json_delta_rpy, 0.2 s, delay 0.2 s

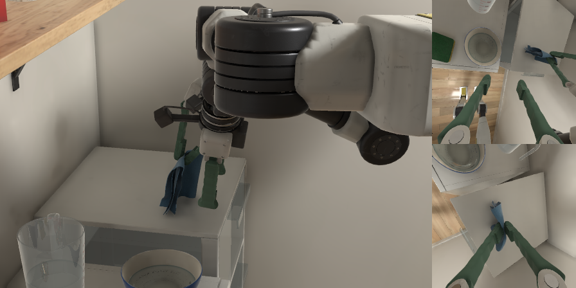R 659 -229 1000, 42 -5 -90, 90 -11 43, 2. L 561 -22 1042, 15 -39 -91, 0 -92 39, 64. Camera 351 1104 1582, 17 -91 -38, -98 -18 1

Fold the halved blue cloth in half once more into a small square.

{"right": {"position": {"x": -0.4, "y": -1.0, "z": 0.7}, "grip": 0.00}, "left": {"position": {"x": -0.3, "y": -0.8, "z": 0.0}}}
